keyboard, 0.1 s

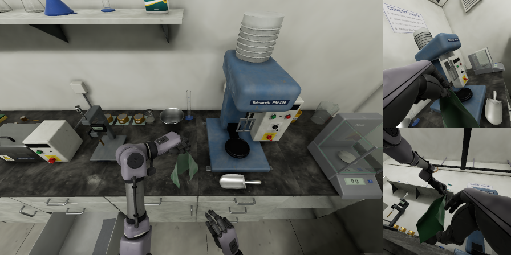R 70 705 154, -57 22 79, 0 -96 26, 55, tips 15 12 124, 24 81 125, 5 82 125, -11 40 66, -27 38 59. L -18 498 351, 59 79 17, -59 57 -58, 0, tips 11 -47 124, 21 -50 125, 5 -55 127, -12 -43 55, -28 -40 51. Base. Head 0 46. Camera 1625, 0 72 70, 100 0 0

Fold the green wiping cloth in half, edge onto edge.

-
